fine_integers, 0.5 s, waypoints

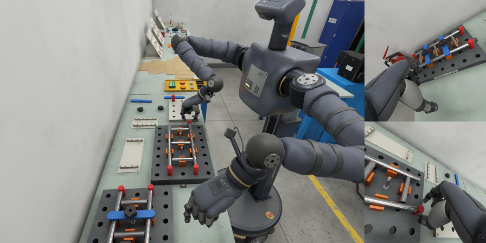R 409 -64 943, 1 0 -100, 85 -52 1, 18, tips 15 24 124, 15 70 126, 6 44 70, -10 41 62, -21 39 55. L 552 466 1032, 0 0 -100, -100 0 0, 54, tips 15 0 124, 15 -94 126, 6 -43 74, -10 -40 66, -22 -39 59. Base. Camera 698 717 1504, -25 -78 -57, -95 30 1
40878,-6407,94327,27333,15329,149,1771,1519,2421,12382,1550,6974,12553,619,4411,6994,-952,4054,6194,-2137,3930,5528,55191,46641,103217,22201,-22222,45,5434,1487,37,12447,1487,-9444,12560,631,-4350,7444,-994,-4013,6586,-2153,-3937,5938,0,0,0

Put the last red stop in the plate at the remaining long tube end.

40865,-6403,98761,27327,15327,144,1784,1530,2371,12385,1543,6981,12550,619,4311,7394,-949,4042,6518,-2137,3930,5828,55164,46621,103245,22204,-22226,47,5415,1495,28,12450,1492,-9463,12558,643,-4358,7384,-998,-4006,6589,-2124,-3932,5876,-1,1,-1
